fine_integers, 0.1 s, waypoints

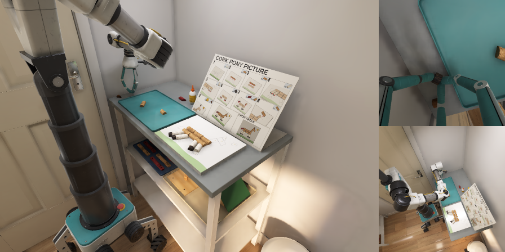R 417 205 38, -6 10 -99, -87 -49 0, 9, tips 0 -23 199, 4 1 200, -5 1 200. Base. Camera -179 -805 532, 61 57 -55, 68 -73 0
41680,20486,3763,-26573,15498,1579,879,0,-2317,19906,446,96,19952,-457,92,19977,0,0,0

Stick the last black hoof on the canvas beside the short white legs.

39161,8543,5763,-21742,22388,1287,0,0,-2017,19853,-196,-188,19730,254,-195,19680,-3,-75,0
